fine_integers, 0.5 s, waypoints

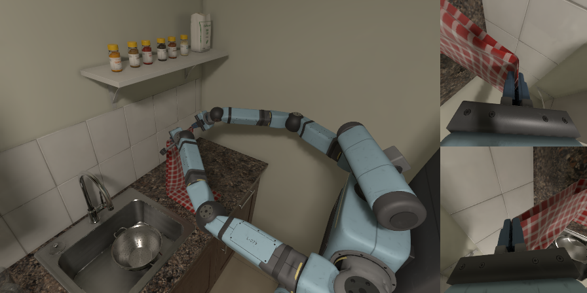R 908 -271 1301, 79 2 -61, -61 -1 -79, 3. L 905 -94 1303, 78 -42 -46, 51 1 86, 3. Camera 200 655 1921, 42 -72 -54, -84 -53 6
90812,-27123,130102,-16887,16560,-8099,266,90549,-9410,130273,16450,12936,5105,337

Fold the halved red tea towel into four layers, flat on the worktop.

95789,-26472,127057,-16431,15257,-8582,44,93499,-9159,127748,15416,12042,6772,0
